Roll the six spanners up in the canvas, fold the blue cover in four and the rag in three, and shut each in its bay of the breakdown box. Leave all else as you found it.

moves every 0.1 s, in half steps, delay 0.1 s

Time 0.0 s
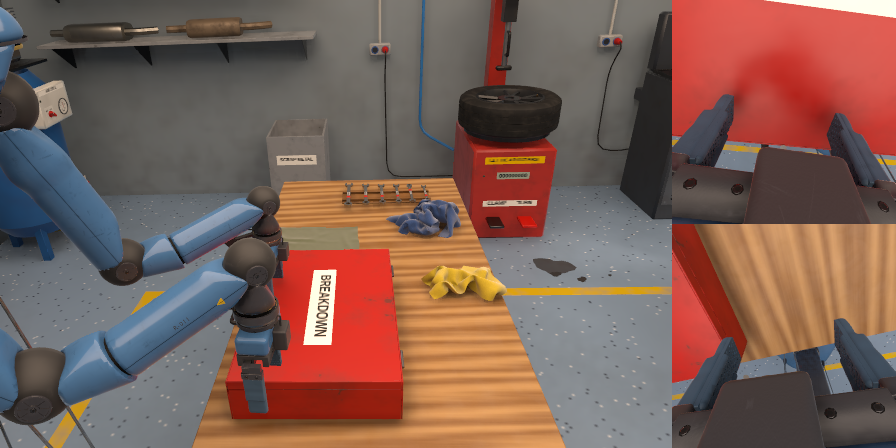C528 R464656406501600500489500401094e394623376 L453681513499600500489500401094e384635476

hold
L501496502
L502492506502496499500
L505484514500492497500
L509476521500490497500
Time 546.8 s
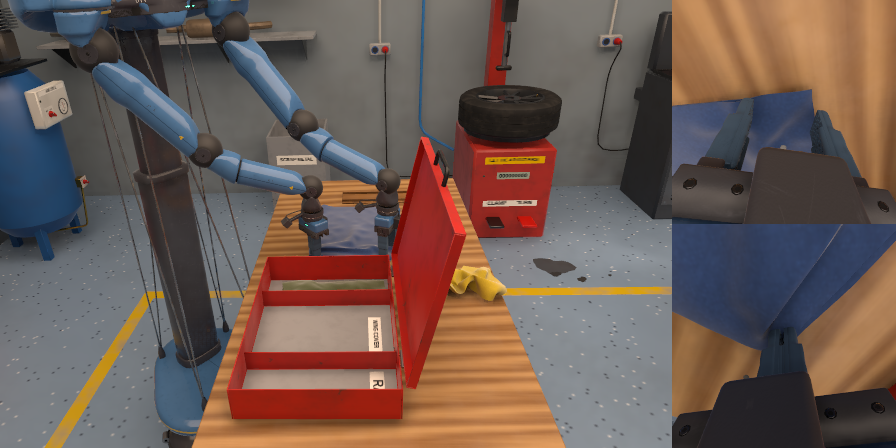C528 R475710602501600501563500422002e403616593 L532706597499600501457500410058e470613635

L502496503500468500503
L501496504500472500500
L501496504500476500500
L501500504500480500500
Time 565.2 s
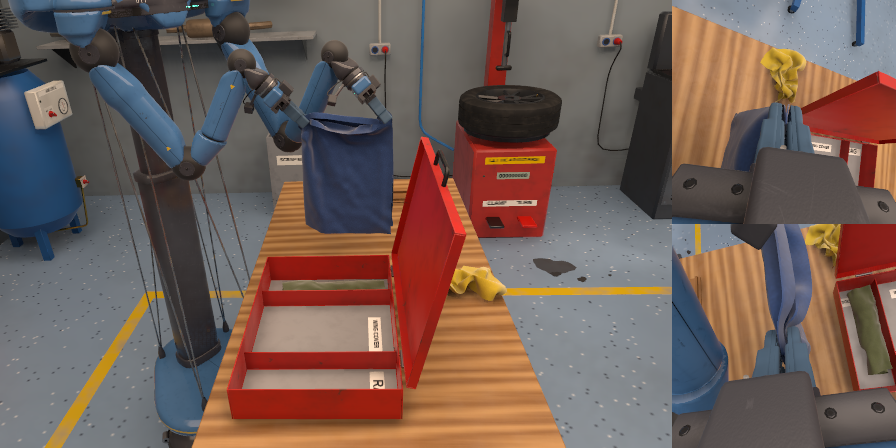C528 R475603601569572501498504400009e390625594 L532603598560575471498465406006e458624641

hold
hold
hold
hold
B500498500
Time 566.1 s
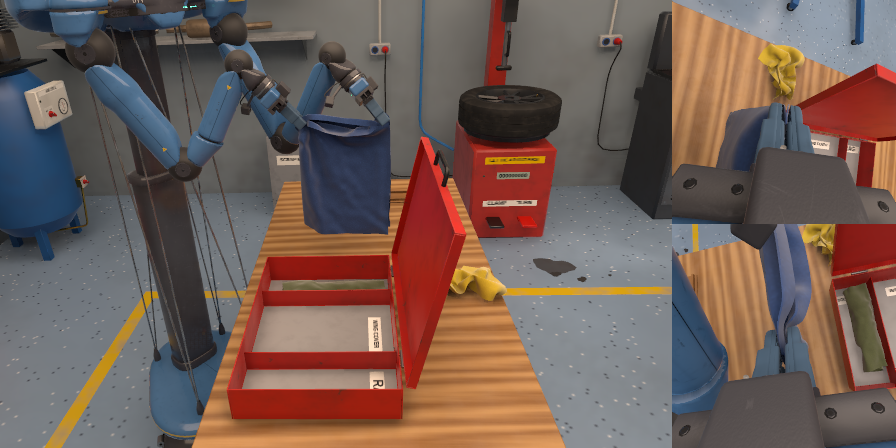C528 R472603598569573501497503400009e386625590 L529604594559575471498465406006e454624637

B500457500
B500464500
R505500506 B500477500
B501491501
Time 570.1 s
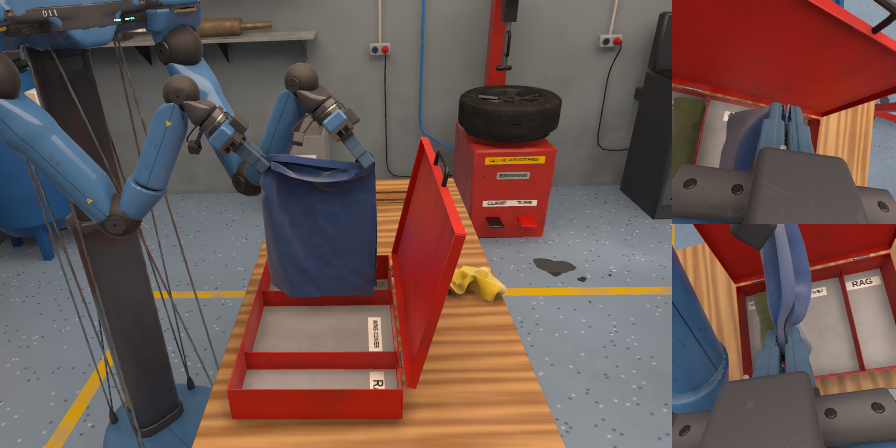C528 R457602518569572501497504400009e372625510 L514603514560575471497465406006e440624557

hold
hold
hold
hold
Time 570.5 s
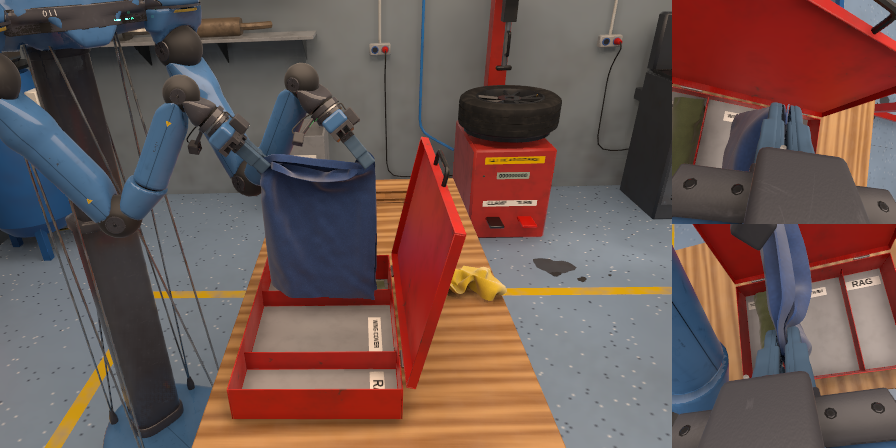C528 R457602518569572501497504400009e372625510 L514603514560575471497466406006e440624557

hold
hold
hold
hold
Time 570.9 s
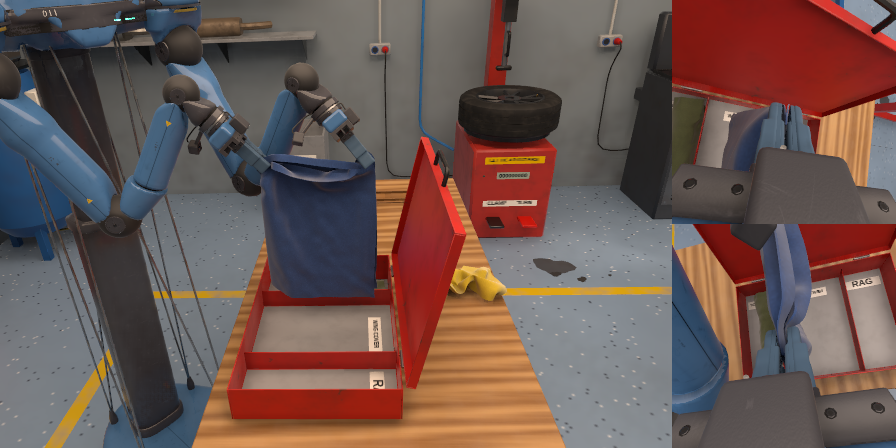C528 R457602518569572501497504400009e372625510 L514603514560575471497465406006e440624557

hold
hold
hold
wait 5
R499500483 L498500484
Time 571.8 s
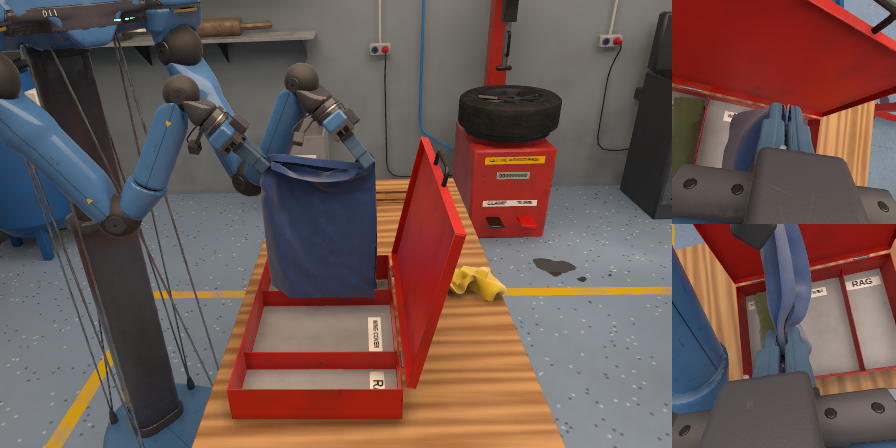C528 R457602518569572501497504400009e372625510 L514603514560575471497465406006e440624557

R497500464498498501500 L496500465
R495502448 L496498450
R495502438498500501500 L496498440501500502500
R494502437497500502500 L496502437
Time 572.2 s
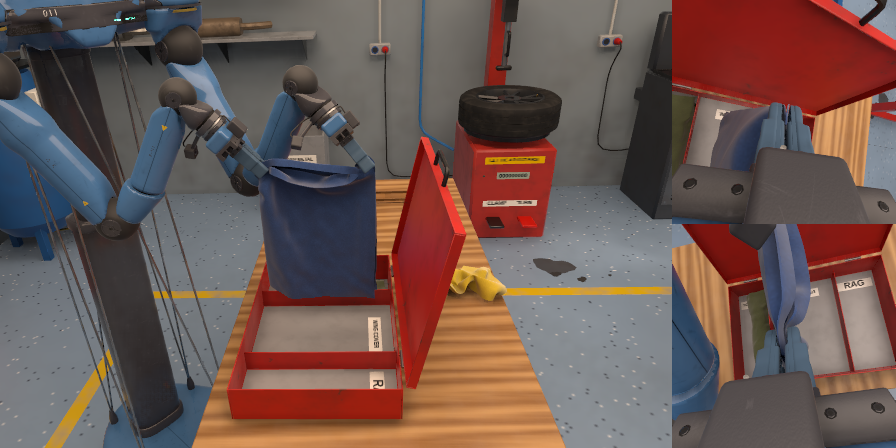C528 R456603507568573501498503400009e371626505 L514603504559575471498466406007e440622552

R492502438498500504500 L496508440500502503500
R495506445498500504500 L498510448501502504500
R499508453496500505500 L498510456501502504500
R498510458498500507500 L496512460501502504500
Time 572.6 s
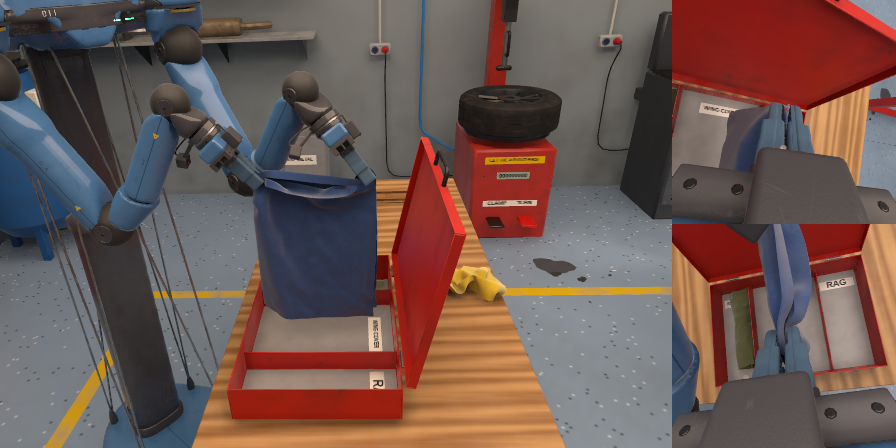C528 R456604494566575500498501400009e372626499 L513605492557577472498467406007e440619546

R497514464498500507500 L496516462501502507500
R497522467498500507500 L497524467502504509500
R497532467499500508500 L499532473502504509500
R497538470499500511500 L499536476502504509500
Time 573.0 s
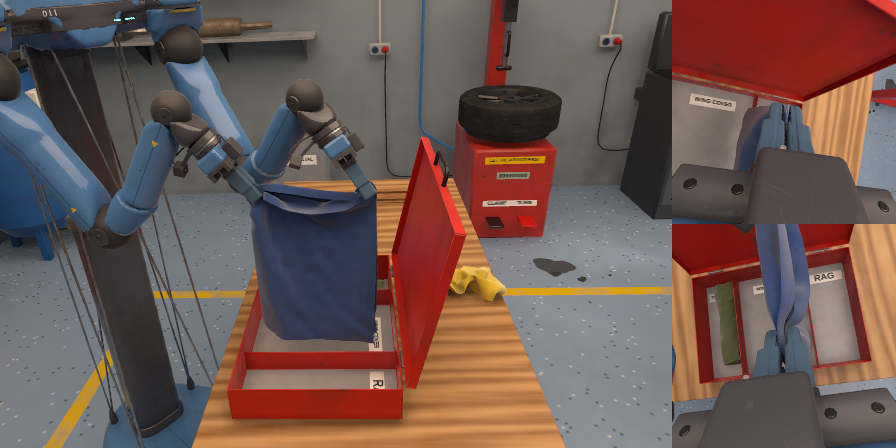C528 R455610486561579499498500400009e371626496 L513611484551581472498468405007e441617543

R498540474499500511500 L500536480503504510500
R498538481499500511500 L499536486502504509500
R499534488500500510500 L498536491502502509500
R499530496501500507500 L498532497502502506500
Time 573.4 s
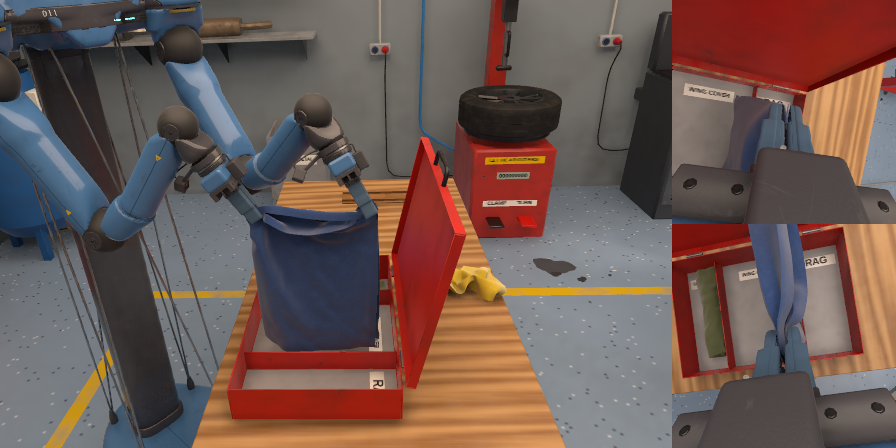C528 R455617482555584498498500400009e370626495 L513618481545585472498470405007e441616543

R498528501499500506500 L498526501502502506500
R499526506499500506500 L499524506
R499526508499500506500 L501524507502502503500
R499526511499500506500 L499526508504502505500
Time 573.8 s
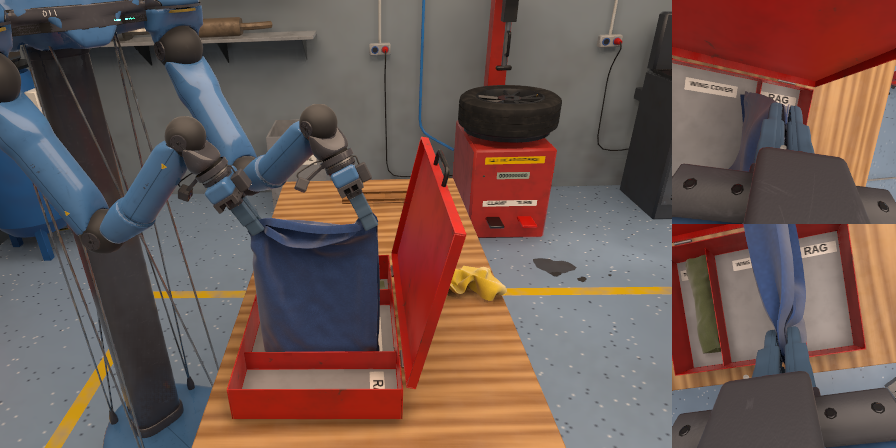C528 R455624482551586498498499400009e368627495 L513625481541587473498471404007e440617544

R500528513502500506500 L499526511
R501530512502500506500 L500528513501500504500
R500534513501500507500 L499530516502502506500
R500540523499500508500 L500536523503502508500
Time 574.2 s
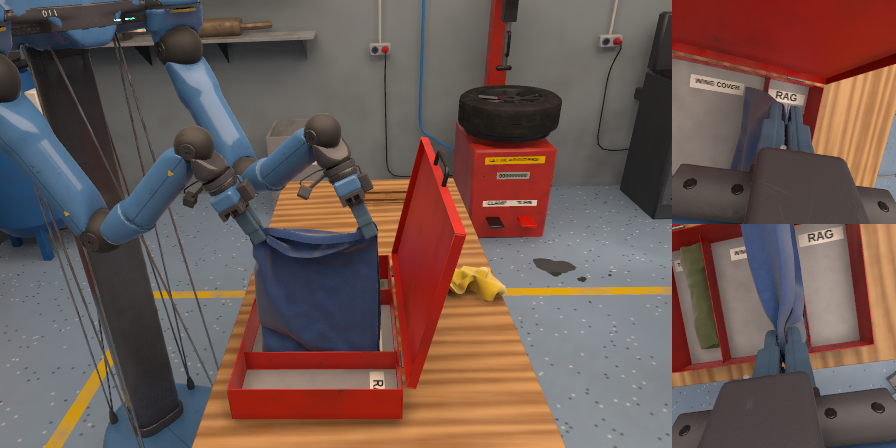C528 R455632485546589499498500400009e366628497 L513632484537589474498473404007e440619547

R500544536500500510500 L502542532505502509500
R500546546501500512500 L503546543505502509500
R501546553500500513500 L502548549505502509500
R500548556500498513500 L502550552505502509500
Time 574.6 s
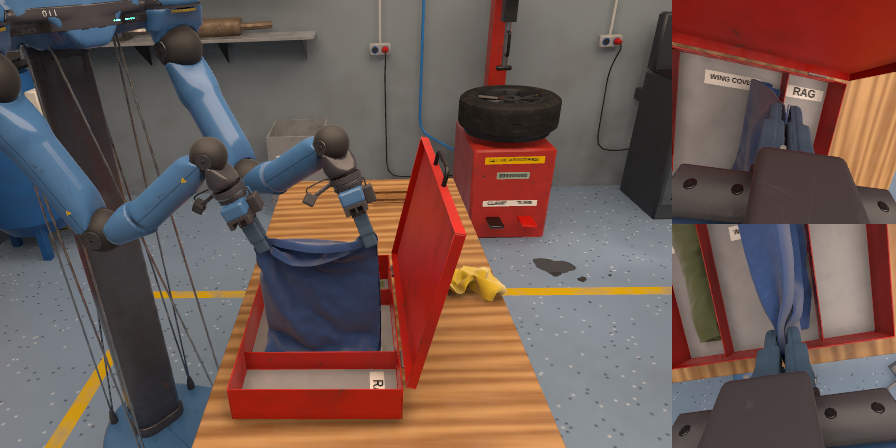C528 R455642495537593499498499400008e365629501 L513642493530592477498477403007e439622552

R499550554501498512500 L501552553503504510500
R501550550501500512500 L500552548505504509500
R502548549501500512500 L502548544505502509500
R503546546501500512500 L503546543505500509500
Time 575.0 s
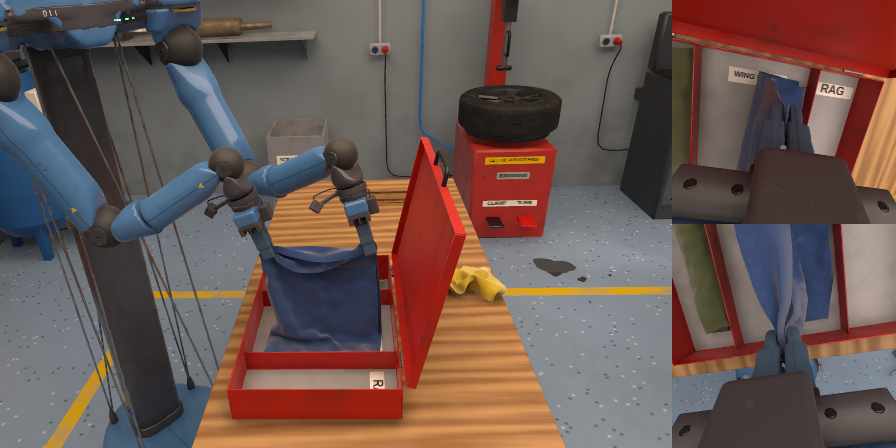C528 R456654506528596499498500400009e366629505 L513654504523595479497479402007e437625558

R503546546501500512500 L503548543506500508500
R501546547500500510500 L502546544506502508500
R500544546500500510500 L502542544506502508500
R501540540502500509500 L501538540505502506500
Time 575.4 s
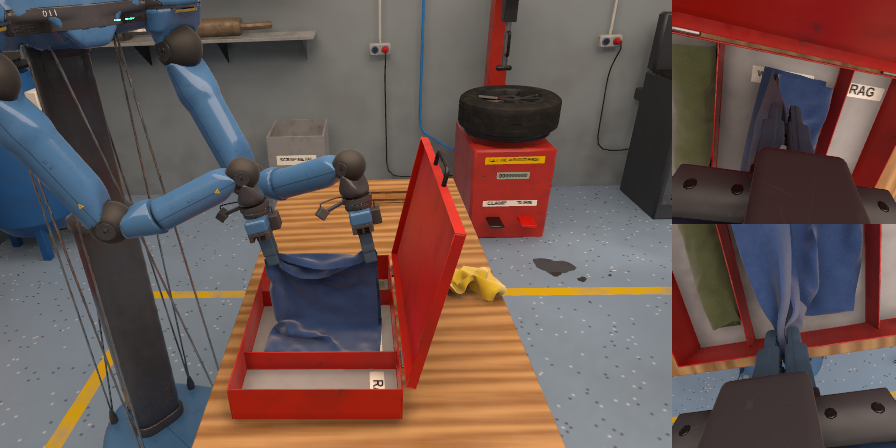C528 R456664516520598499498499400008e368628508 L514664513516597483498483401007e437627562

R502532532501500507500 L500534536504500505500
R501526524502500506500 L501528527504500505500
R499518518501498504500 L500522520
R497508510 L500510510501500502500
